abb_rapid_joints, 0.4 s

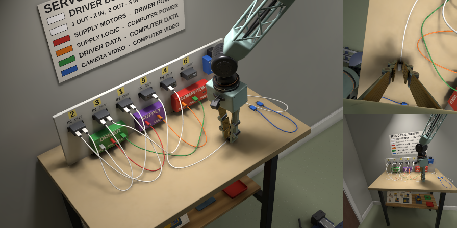R joints 47 30 116 -6 37 129, 456 -488 29, -8 0 -100, 14 -99 -1, 21. Torso joints 61. Base. Camera 1314 474 1198, -41 -65 -64, -81 59 -8
MoveAbsJ [47.1,29.8,116.0,-5.7,37.1,129.4], vmax, fine, tool0;
g_MoveTo 21.1;
Set_torso [60.6];
Set_base [0.0,0.0,0.0];

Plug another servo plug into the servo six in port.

MoveAbsJ [47.2,30.0,116.7,-5.9,35.8,129.5], vmax, fine, tool0;
g_MoveTo 11.0;
Set_base [0.0,-0.1,0.0];
